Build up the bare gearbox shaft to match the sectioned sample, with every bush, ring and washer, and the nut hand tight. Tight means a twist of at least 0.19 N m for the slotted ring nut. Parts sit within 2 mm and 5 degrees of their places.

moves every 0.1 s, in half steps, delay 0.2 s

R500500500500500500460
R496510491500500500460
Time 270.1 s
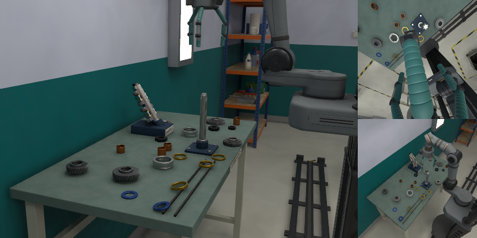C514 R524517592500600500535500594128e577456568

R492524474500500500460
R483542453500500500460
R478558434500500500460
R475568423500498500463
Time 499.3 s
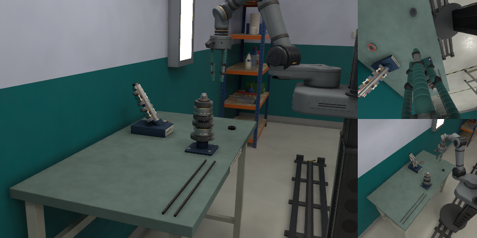C514 R551558674499600500600501498038e585462630

hold
hold
hold
hold
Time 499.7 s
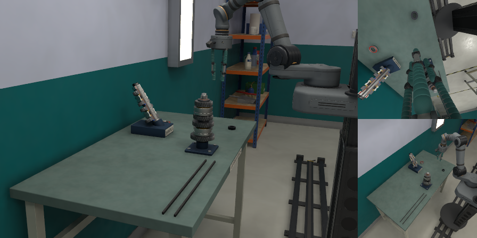C514 R551558676499600500600501498038e587462634

hold
hold
R483512509502502501500
R467528520502504504500
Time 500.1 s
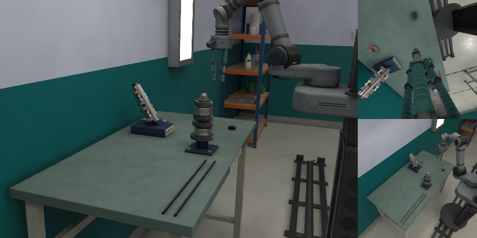C514 R551558676500600500600500498038e587462634

R447544532504510505500
R433554540507514508500
R425558542511518513500
R423558546513522517500
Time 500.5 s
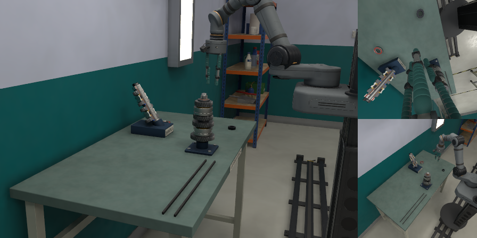C514 R543565682497600503600503492038e582466639

R422558547512524519500
R422558547513524521500
R421560549513526521500
R423560550512526523500
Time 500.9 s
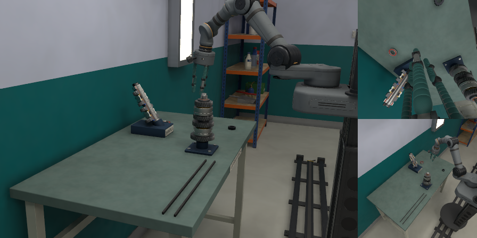C514 R526578691488599511596515477038e572475645

R421560549511524525500
R424558548511524525500
R422558547511524525500
R422558547509522524500
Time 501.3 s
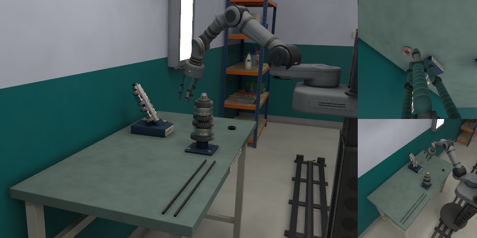C514 R509591702476595522587531461038e563488650

R426554545508522526500
R434548543508522526500
R446538534506518522500
R457530526504512516500
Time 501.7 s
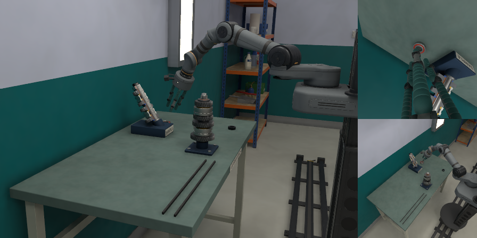C514 R493604712465588532572547449038e556504654

R470520520504510514500
R481512512
R493506505501502505500
hold
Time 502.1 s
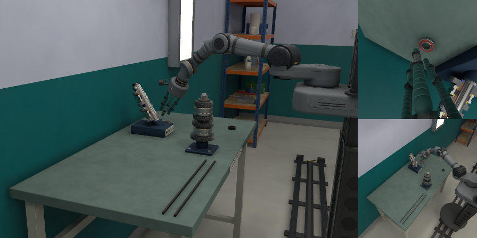C514 R485610717460583537562555444038e553517656

R499500502
hold
hold
R493516508
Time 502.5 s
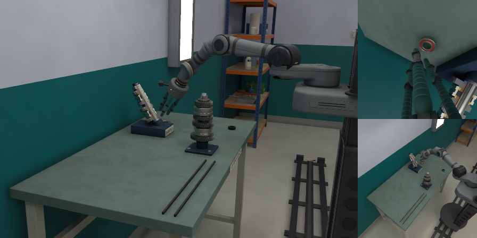C514 R484610717458583538561556444038e552518656

R484532516
R478542522
R479540520
R485530514
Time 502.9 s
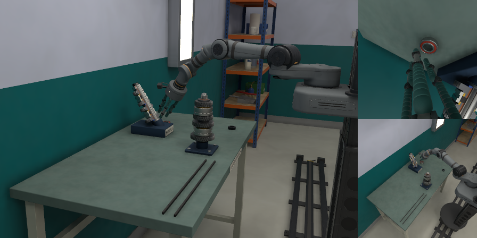C514 R482615719459583538561556444038e552523658

R492518507
R501508498500500500500
R510504490499500497500
R518500485496500495500
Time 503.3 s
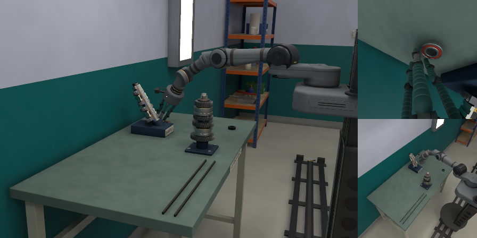C514 R479621722459583538561556444038e551533661

R525500477493500492500
R536502470488500489500
R542504459486500485500
R546504457485500482500
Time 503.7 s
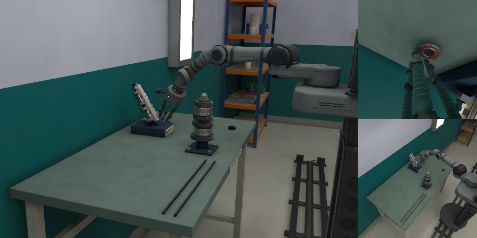C514 R484621718463586535564551442038e551530660

R544504456483500481500
R544504460482500483500
R540502463484500484500
R534502469487500486500
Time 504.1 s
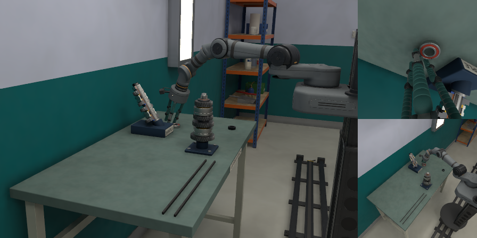C514 R493622709474594524569535437038e551522659

R526502476491500488500
R519502483493500492500
R512502491496500495500
R505498496
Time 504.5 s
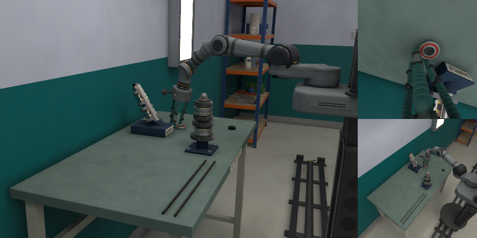C514 R500622703483597516572523435038e551519659

R497494501498500499500
R496488502
R500484500500500500539
R505478496499496497500
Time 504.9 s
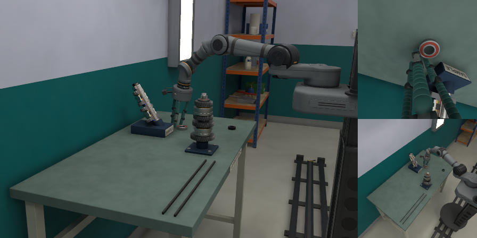C514 R501621702485598515572521434038e551518659

R507476495498490496500
R511478493497484494500
R514480487497476489500
R517486482495472488500
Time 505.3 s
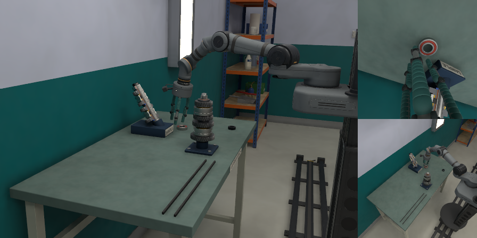C514 R502617701486598513576519438058e552515659

R518492480495470488500
R518496485493470489500
R515498486493470489500
R515500490493472489500
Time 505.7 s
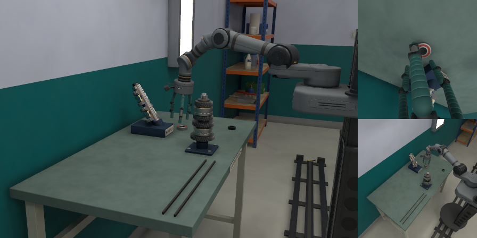C514 R506614697492599508589511455077e552511660

R510500490493474492500
R507500492494480494500
R505500496496488495500
R504502498499494497500
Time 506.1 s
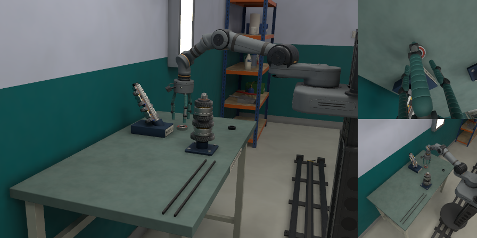C514 R508614695498600502597502474077e552513662

R500500500500498500500
hold
R500500500
hold
